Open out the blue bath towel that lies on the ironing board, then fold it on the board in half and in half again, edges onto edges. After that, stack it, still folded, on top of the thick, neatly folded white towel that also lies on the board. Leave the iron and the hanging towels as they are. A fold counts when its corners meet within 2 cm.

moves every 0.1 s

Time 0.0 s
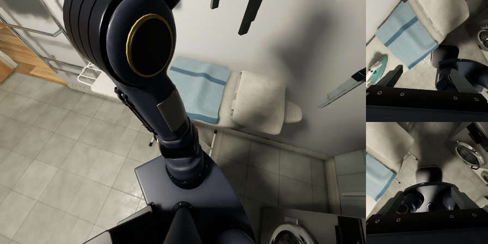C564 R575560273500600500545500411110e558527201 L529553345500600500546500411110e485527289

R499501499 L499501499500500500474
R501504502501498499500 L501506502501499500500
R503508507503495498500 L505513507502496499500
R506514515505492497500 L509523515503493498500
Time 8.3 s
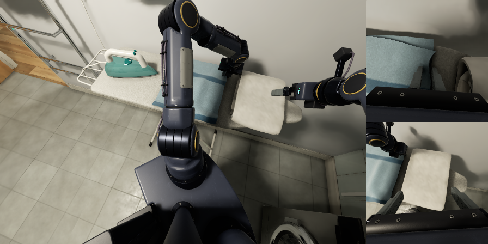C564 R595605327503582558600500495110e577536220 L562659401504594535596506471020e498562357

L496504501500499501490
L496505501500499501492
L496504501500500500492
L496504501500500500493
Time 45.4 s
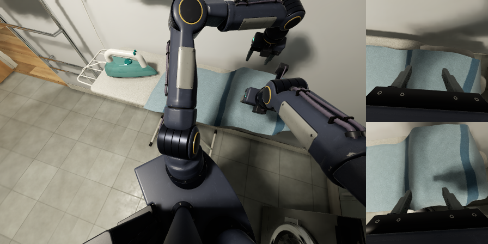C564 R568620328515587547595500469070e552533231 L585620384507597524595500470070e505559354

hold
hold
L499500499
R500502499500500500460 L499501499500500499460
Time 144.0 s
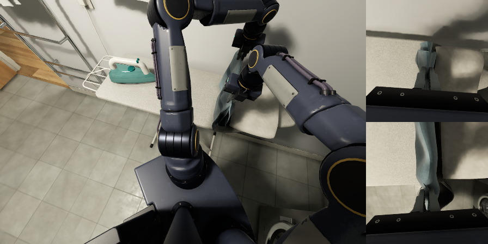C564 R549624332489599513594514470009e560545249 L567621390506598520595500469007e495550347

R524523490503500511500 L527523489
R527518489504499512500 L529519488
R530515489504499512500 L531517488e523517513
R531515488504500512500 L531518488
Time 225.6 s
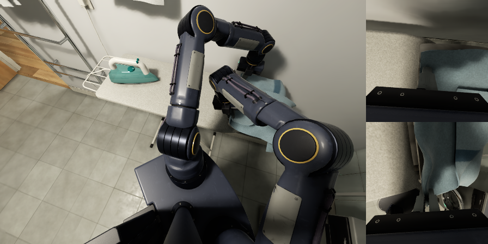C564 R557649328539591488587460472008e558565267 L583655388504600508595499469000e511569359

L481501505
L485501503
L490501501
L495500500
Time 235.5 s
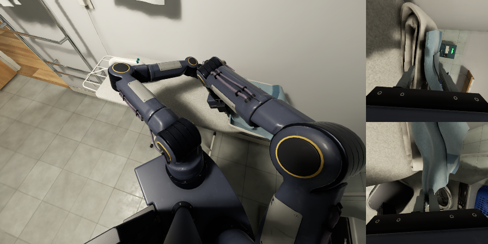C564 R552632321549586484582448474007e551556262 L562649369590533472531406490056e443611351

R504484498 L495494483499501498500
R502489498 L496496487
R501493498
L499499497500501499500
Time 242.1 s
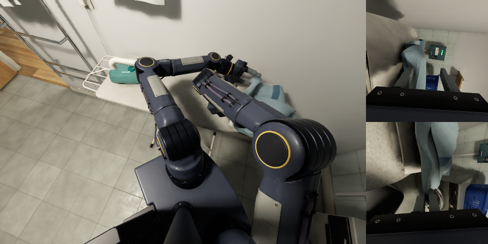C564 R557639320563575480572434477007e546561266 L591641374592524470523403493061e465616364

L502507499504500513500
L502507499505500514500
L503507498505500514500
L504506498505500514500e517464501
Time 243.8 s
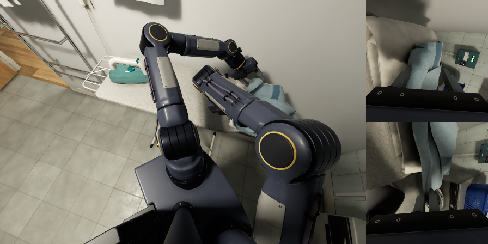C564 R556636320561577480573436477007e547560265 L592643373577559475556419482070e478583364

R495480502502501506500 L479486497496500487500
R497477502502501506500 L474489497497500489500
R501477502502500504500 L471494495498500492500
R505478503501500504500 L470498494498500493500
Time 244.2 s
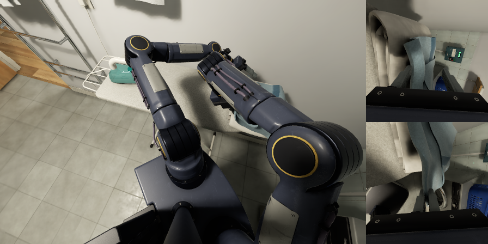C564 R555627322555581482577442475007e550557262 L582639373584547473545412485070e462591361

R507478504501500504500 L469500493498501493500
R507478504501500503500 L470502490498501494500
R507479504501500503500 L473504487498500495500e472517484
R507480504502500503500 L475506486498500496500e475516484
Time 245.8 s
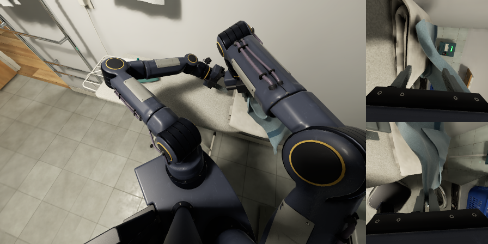C564 R562611325548586484582449473007e554554259 L561642365589535472533406489070e441603348

hold
hold
hold
hold
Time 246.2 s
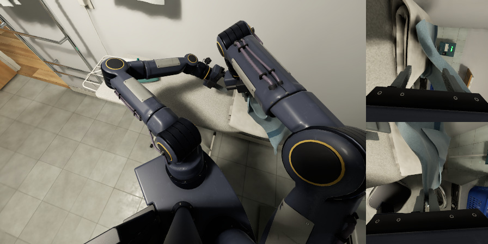C564 R562611326548586484582449473007e554554259 L561642365589535472533406489070e441603348

hold
hold
hold
hold
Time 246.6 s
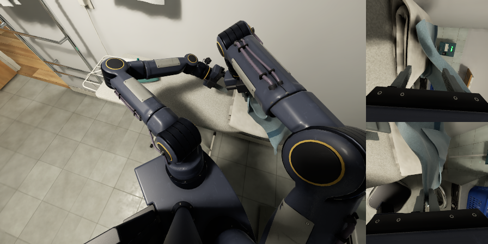C564 R562611326548586484582449473007e554554259 L561642365589535472533406489070e441603348

hold
hold
hold
hold
L501501500496500500480
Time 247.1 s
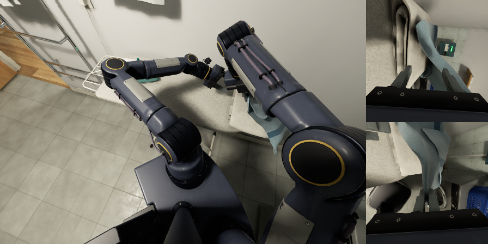C564 R562611326548586484582449473007e554554259 L561642365589535472533406489070e441603348

L502501501492500501500
L504502503488499502500
L505502503485499502500
L506502504484499502500
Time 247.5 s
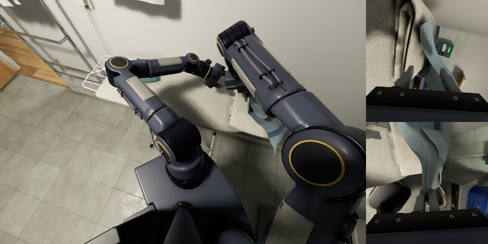C564 R562611326548586484582449473007e554554259 L563643367589531467535407506053e444604351

L506501505483499502500
L506501505483499503500
L506502505483499503500
L506502504483499502500
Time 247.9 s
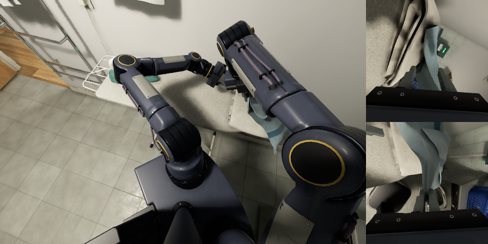C564 R562611326548586484582449473007e554554259 L566643369588526461539413530050e449605355

L506501504483499502500
L506501504483499502500
L507501503484499502500
L510502501486499502500
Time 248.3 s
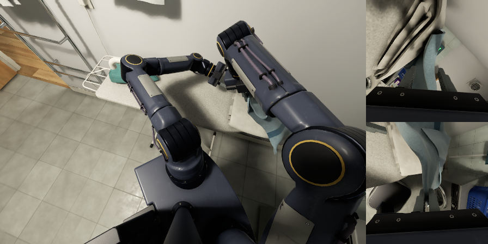C564 R562611326548586484582449473007e554554259 L569644371588518456541424551050e454608359

L514503498489499502500
L520504493494499501500
L522504489e511508506
L521503488e510509505
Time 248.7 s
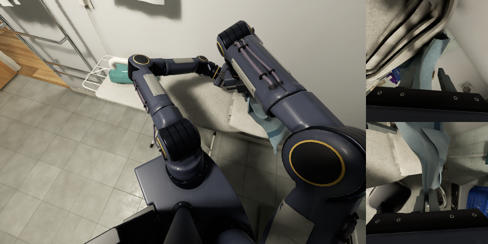C564 R562611326548586484582449473007e554554259 L577645369588515456542431559050e459611362

L518503490e510504505
L512502492e509503504
L509502494e506501503
L504501497e502500501
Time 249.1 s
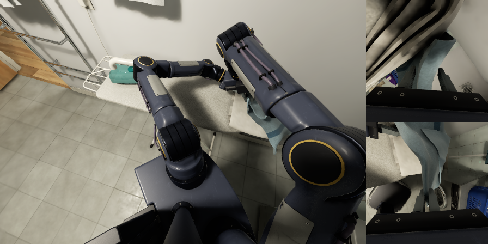C564 R562611326548586484582449473007e554554259 L583646366588515456541431559050e463613364

hold
hold
hold
hold
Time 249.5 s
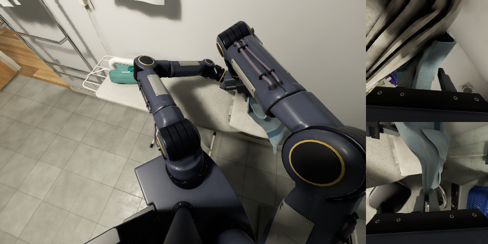C564 R562611326548586484582449473007e554554259 L583647366588515456541431559050e463613364

hold
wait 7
L500500498500500500460
L499501497500500500460
L497503495500500500460
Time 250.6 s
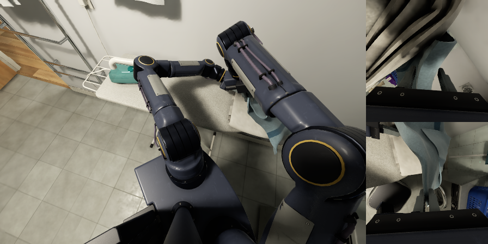C564 R562611326548586484582449473007e554554259 L583647366588515456541431559050e463613364

L496504495
L497503496500500500460
L499501497500500500490
L499501497500500500490
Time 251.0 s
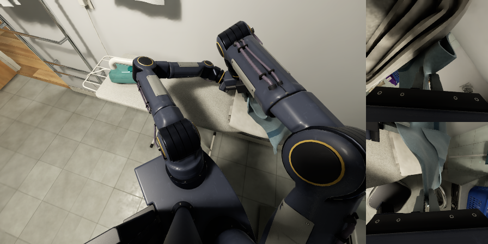C564 R562611326548586484582449473007e554554259 L582648365588515456541431559008e462614363

L499500498500500500495
hold
hold
hold
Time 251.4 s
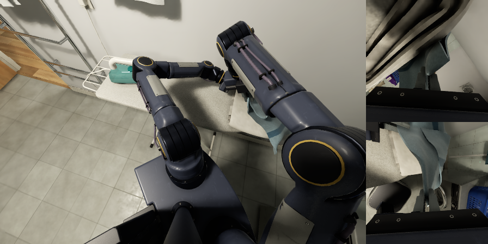C564 R562611326548586484582449473007e554554259 L582648365588515456541431560006e462614363

hold
hold
hold
hold
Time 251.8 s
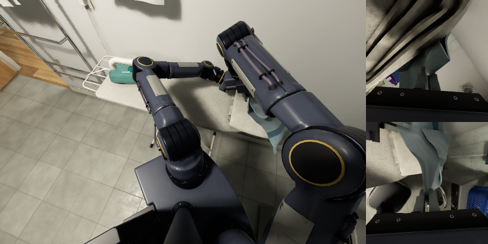C564 R562611326548586484582449473007e554554259 L582648365588515456541431559006e462614363

hold
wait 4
R500499498 L501496500503501501500
R503498498 L503491502507503503500
R507497497501500500500 L505486504510505505500
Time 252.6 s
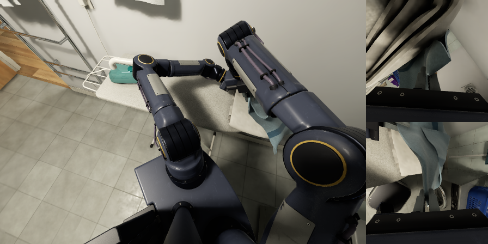C564 R563611325548586484582449474007e554553259 L583646365587518455544429555006e463610364

R510496496502499500500 L507483504512506507500
R512496496 L507482505513506507500
R512496496 L507481505514506507500
R512496497501499500500 L507481506515506507500
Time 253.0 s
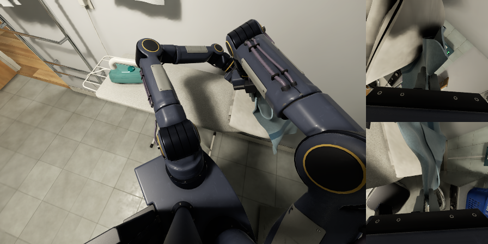C564 R567610325548586486582450473007e557551256 L586639368582533453554426540006e471595365

R512495496 L507481505514506507500
R512496495501500500500 L507480505513506506500
R512496496502500500500 L507480505514507507500
R511496496 L508480505514506507500
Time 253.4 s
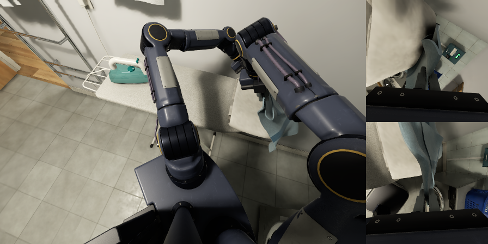C564 R573607323549586487582450473007e560550254 L590630371572553455565426517006e479581364

R511496495 L509478505514504507500e521473493
R511496495501500501500 L509477505514503508500e521473491
R512496496 L510475505515503508500e523472489
R512496495 L511474504515502508500e523474489
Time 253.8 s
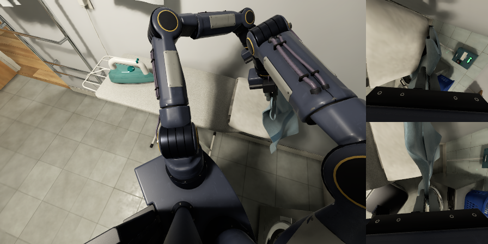C564 R579605322548587489583451473007e562548251 L595621373563569464573432498006e488569360

R511497495501500501500 L511474505515502508500
R511496495 L511473505515502508500
R511497496501499501500 L513477502514502508500
R512497496 L515479501514502508500
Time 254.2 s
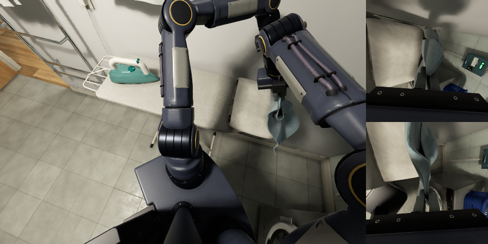C564 R584604321547588490583452473007e566547249 L601610375554582479580443483006e499560355

R511497496 L513481501512502507500
R508498496500500501500 L509485501509501505500
R504499497 L505489501507501503500
R501499498 L502494500505501502500
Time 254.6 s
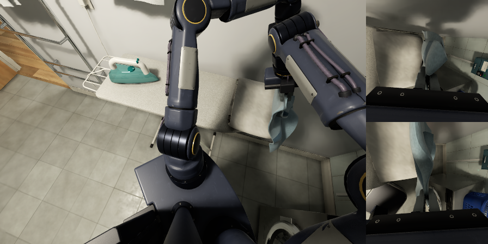C564 R588603320546588490584453473007e567547248 L606603376547588490584452474006e506557352

L500498498
hold
L500500498500500500500
R500501498
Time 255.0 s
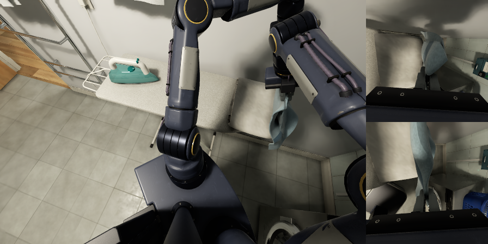C564 R588603320546588490584453473007e567547248 L606603376546588491584453473006e507556351

hold
R500500497
R500500497
hold
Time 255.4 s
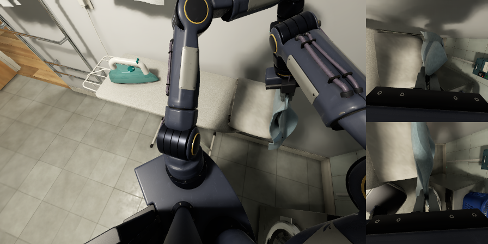C564 R588603320546588490584453473007e567547247 L606603376546588491584453473006e507556351

R499501498
hold
hold
hold
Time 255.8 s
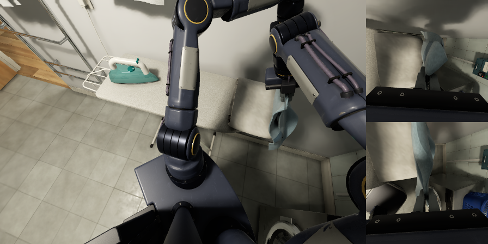C564 R588603320546588490584453473007e567547247 L606603376546588491584453473006e507556351

hold
hold
hold
hold
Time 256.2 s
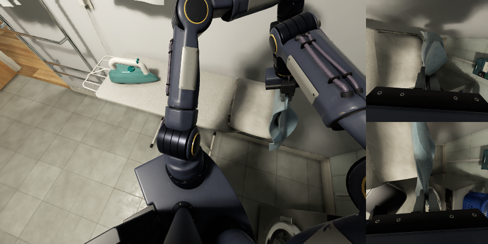C564 R588603320546588490584453473007e567547247 L606603376546588491584453473006e507556351

hold
hold
hold
hold
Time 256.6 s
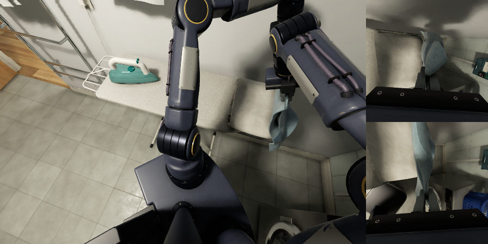C564 R588603320546588490584453473007e567547247 L606603376546588491584453473006e507556351

R501495498 L500495498
R502489497 L502489497
R504482496500500499500 L504482497500500499500
R505479496 L505478497
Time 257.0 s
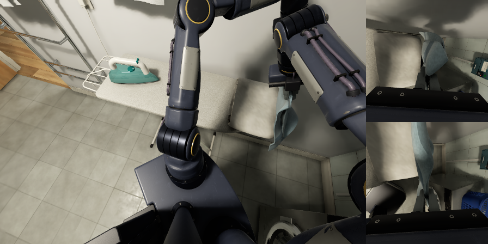C564 R589598319547588490584452473007e567546247 L607599376546588490584453473006e508556351

R505476497500500499500 L505475497500500499500
R505476497500500499500 L505475496500500499500
R505477496500500499500 L504477496500501499500
R504480496500500499500 L504480497500501499500
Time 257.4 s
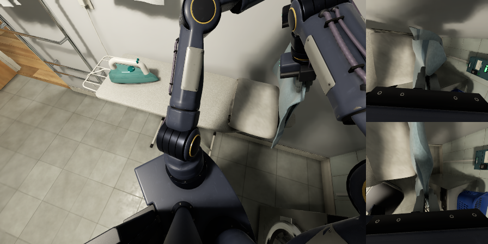C564 R592588319548587490583451473007e566545246 L609588375548587490583451473006e512554349

R503485497500500499500 L503485498500500499500
R502489497 L502489498e506503501
L500494498e503503501
R500499498 L500498498
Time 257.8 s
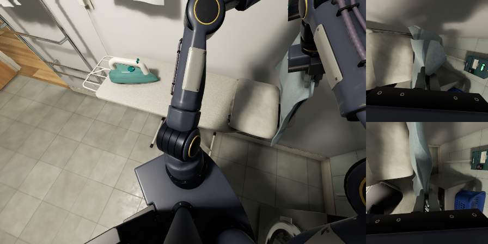C564 R593583318549587490583450473007e565545246 L611583375548587489583451473006e514555349

hold
hold
hold
hold
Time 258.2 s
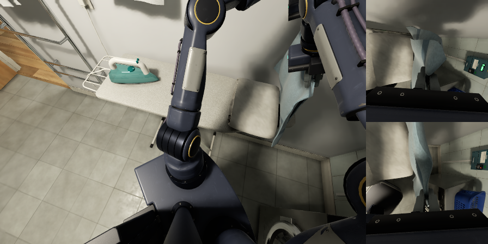C564 R593583318549587490583450473007e565545247 L611583375548587490583451474006e514555349

R499500498 L499500498
L499500497
hold
hold
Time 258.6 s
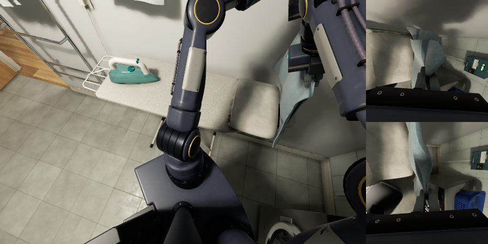C564 R593583318549587490583450473007e565545247 L611583374548587490583451473006e514555349

hold
hold
hold
hold
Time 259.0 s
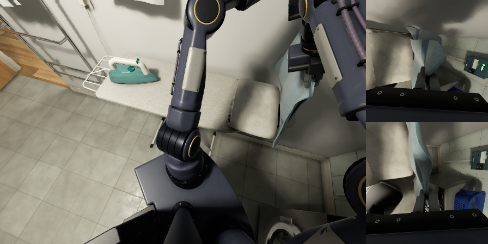C564 R593583318549587489583450473007e565545247 L611583374548587490583451474006e514555349

hold
hold
hold
hold
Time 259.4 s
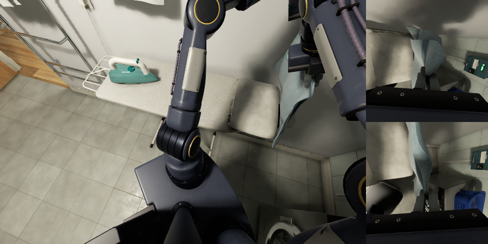C564 R593583318549587489583450473007e565545247 L611583374548587490583451474006e514555349

R499492498500500499500 L498490499500500499500
R498482498 L497479499
R498472498500499499500 L496468499500499498500
R499467499499498498500 L495463499
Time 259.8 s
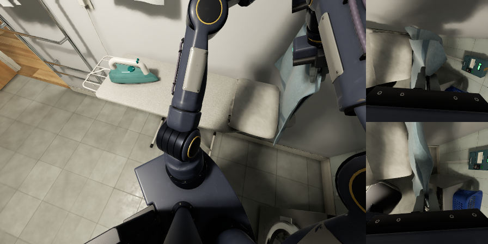C564 R592575318550586490582449474007e562546248 L610575375550586490582449474006e516553347

R498476499 L494472499500499499500
R497487498 L495486499500499499500
R498493498 L495493499
R497495498 L494494499500499500500
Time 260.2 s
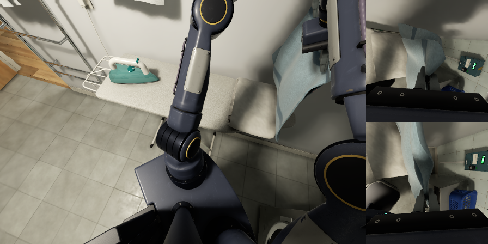C564 R592567319551585489582448475007e559548252 L608566375551585490582448476006e518552345

R497495498 L494493499500498499500
R496494498500499499500e488503505 L495493499
R497494497e484502506 L494493498
R498496496499500500500e482505508 L494494498500499500500
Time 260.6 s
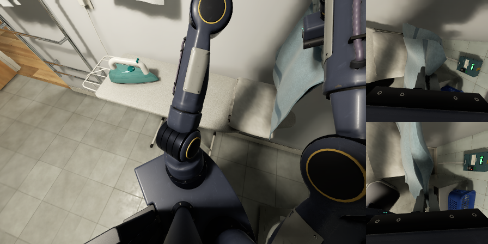C564 R591564319552585490582447476007e555548253 L606563375552585491582448477006e517551344

R498496497e481507511 L495493499
R495492499500498499500e480507510 L494493500500498499500
R488488501501493499500e482502504 L482493501500495500500
R481489502501488500500 L466493503500491500500
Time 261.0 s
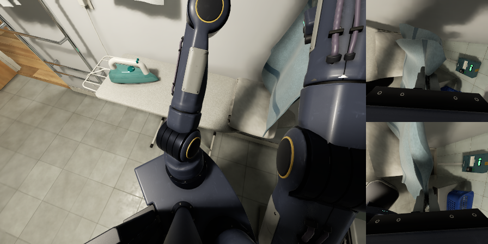C564 R588561319552585492582447479007e546550256 L602561376552585493583448481006e513549343

R475492502500485501500 L456494504500489500500
R471497503500485501500 L454498504500489501500
R470500505500485501500 L455500504500489501500
R470501506500485501500 L456501504500489501500e467485477
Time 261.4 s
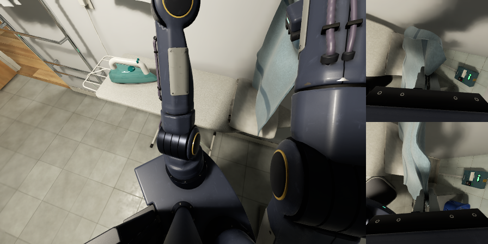C564 R577559322552586503586449498007e540544250 L583559379552585502585448494006e495541336

R473503508500484501500 L455501504500489502500
R477503509500484502500 L455501504500489502500
R481504508500484502500 L455501503500487501500
R484504508500484501500 L455502502499486501500
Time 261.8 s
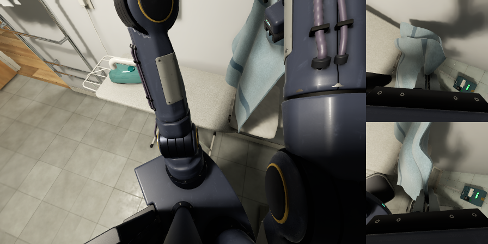C564 R567560327548587515585450518007e537542246 L564559382549586511586450509006e485533320

R487504508500484501500 L455503500499485501500
R488504509500485501500 L455504499500483501500
R488504510500485501500 L455504498500482501500
R487505511500484501500 L454505498499482501500
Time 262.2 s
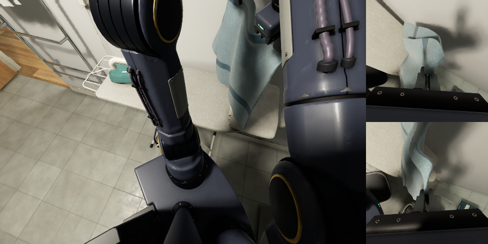C564 R561561332542587525579452537007e537540245 L545561382545587522582451530006e488527299

R489505511500484501500 L455505498499483501500
R489505511500484501500 L454506498499482501500
R490506511500485500500 L456506496499483502500
R490506512500484500500 L455507495499482502500e514499479
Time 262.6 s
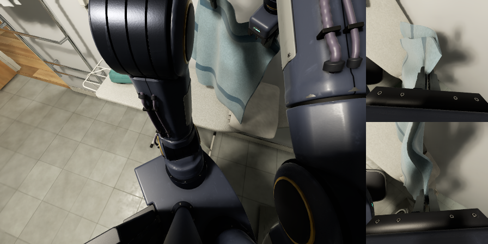C564 R557563338534588533569453555007e538540245 L525563382536588531572452550006e492526287

R491507514501484500500 L461507495500482501500
R492507515501484500500 L466507494501482500500
R492508516501484500500 L471507492501483500500
R493507517501485499500 L473507492501483500500
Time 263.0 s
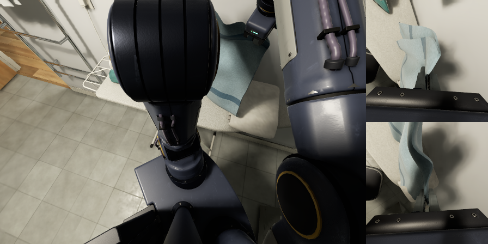C564 R553566345525588541554452569007e540541247 L510566380527588540557452566006e498526279

R493508516501485499500 L475508492501483500500
R494508516501485499500 L476508492500483499500
R495506514502487500500 L479507492500485499500
R495506511501489500500 L481506492501487500500
